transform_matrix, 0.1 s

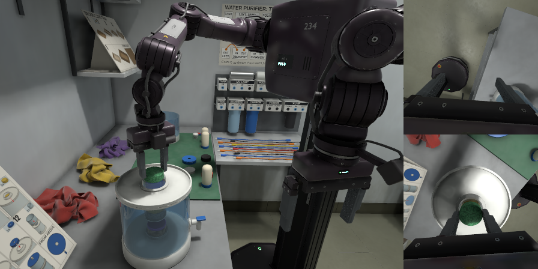R 558 -47 1011, 0 0 -100, -99 -13 0, 50. L 383 300 1047, 0 0 -100, 94 -33 0, 110. Base. Camera 726 469 1322, -48 -80 -36, -86 50 3
right matrix: 0.127 -0.992 -0.003 0.558 -0.992 -0.127 -0.001 -0.047 0.001 0.003 -1.000 1.011; gripper: 0.050
left matrix: 0.333 0.943 -0.005 0.383 0.943 -0.333 -0.005 0.300 -0.006 -0.003 -1.000 1.047; gripper: 0.110
base: 0.000 0.000 0.000

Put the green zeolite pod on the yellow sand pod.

right matrix: 0.127 -0.992 -0.002 0.558 -0.992 -0.127 0.000 -0.047 0.000 0.002 -1.000 1.003; gripper: 0.041
